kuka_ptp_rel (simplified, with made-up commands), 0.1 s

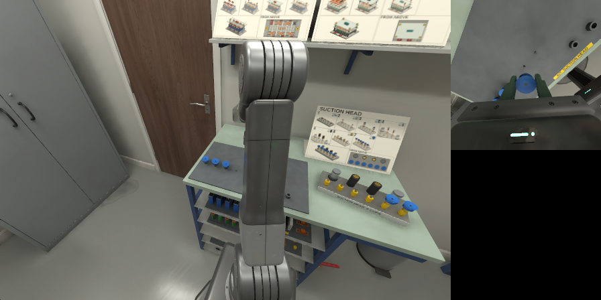R joints -23 31 89 0 60 69, 515 128 1011, 0 1 -100, -72 -69 -1, 38. Torso joints 480. Base. Camera -89 32 1533, 73 28 -63, 36 -93 0

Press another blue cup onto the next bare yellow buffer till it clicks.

PTP_REL {A1 2.76, A2 -0.67, A3 0.30, A4 -0.15, A5 0.55, A6 -1.75}
GRIP(29.1)
